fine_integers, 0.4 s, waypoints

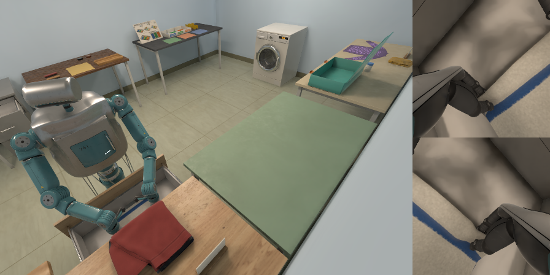R 523 -115 601, -45 0 -89, 89 1 -45, 8, tips 14 24 126, 22 47 125, 2 47 125. L 520 99 602, -45 -1 -89, -89 0 45, 5, tips 18 -26 125, 22 -46 124, 3 -46 125. Base. Camera 1231 -15 1745, -58 46 -67, 67 74 -7
52264,-11537,60065,-19532,-19670,4727,774,1402,2437,12582,2154,4699,12458,222,4722,12541,52036,9927,60239,19599,-19590,-4596,507,1799,-2621,12528,2172,-4633,12435,255,-4622,12495,0,0,0

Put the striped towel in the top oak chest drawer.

52156,-11628,60461,-19669,-19809,4542,40,1603,3737,12182,2104,5549,12508,272,5972,12591,51954,9861,60401,19789,-19620,-4498,45,1598,-3621,12178,2122,-5683,12485,255,-5973,12595,2,52,1
